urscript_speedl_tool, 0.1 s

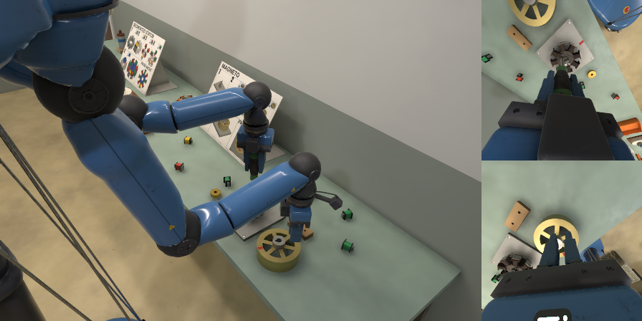R 150 724 662, 0 100 0, -2 0 -100, 16. L 44 629 837, 0 100 0, -97 0 25, 30. Base. Camera 836, 0 59 81, 100 -1 0

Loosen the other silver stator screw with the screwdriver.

speedl(in_tool([0.000, 0.000, 0.000, 0.00, 0.00, 0.00]), a=5) # right
rq_move(212) # right
speedl(in_tool([0.000, 0.000, 0.000, 0.00, 0.00, 0.00]), a=5) # left
rq_move(254) # left
set_base([0.000, 0.000, 0.00])
